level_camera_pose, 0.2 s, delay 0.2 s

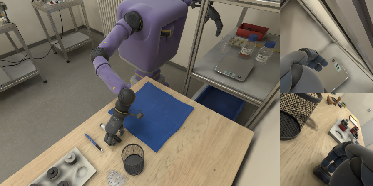R -122 639 368, -1 100 1, -67 0 -74, 39, tips 17 13 105, 26 67 106, 7 67 106. L 365 378 860, 0 100 0, -75 0 67, 83, tips 17 11 104, 26 -92 107, 7 -92 107. Camera 1553, -2 70 71, 100 3 0
R470660342499600501433500426039t500500500i500500500m500500500 L591595465500600500425500567083t500500500i500500500m500500500

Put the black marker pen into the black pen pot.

R469660342499600501433500426029t500506500i500496500m500496500 L591594465500600500425500567083
